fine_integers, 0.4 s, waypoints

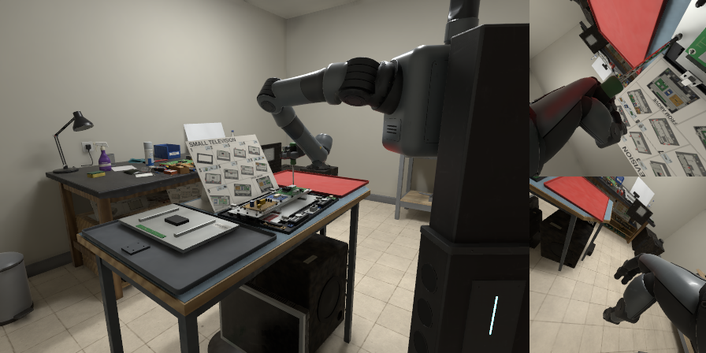R 470 -516 184, 0 0 -100, 84 54 0, 63, tips 16 7 123, 27 86 125, 6 86 125, -16 86 121. L 609 410 176, 5 99 -15, -98 8 17, 0, tips 23 -35 95, 24 -40 69, 6 -38 65, -13 -37 59. Base. Camera -683 453 370, 98 1 -22, 1 -100 -1
46964,-51602,18370,14985,27599,0,6253,1649,710,12344,2714,8605,12471,560,8620,12481,-1608,8596,12118,60852,41027,17619,-11748,14824,12152,0,2255,-3483,9463,2444,-4033,6876,560,-3788,6483,-1299,-3724,5919,0,0,0

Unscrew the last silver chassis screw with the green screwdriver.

46916,-51627,18317,15046,27546,32,6200,1667,770,12342,2730,8535,12470,560,8677,12457,-1634,8596,12115,58852,41003,17619,-14461,13275,14314,0,2267,-3610,9368,2441,-4089,6615,560,-4000,5972,-1303,-3852,5808,-2,10,1
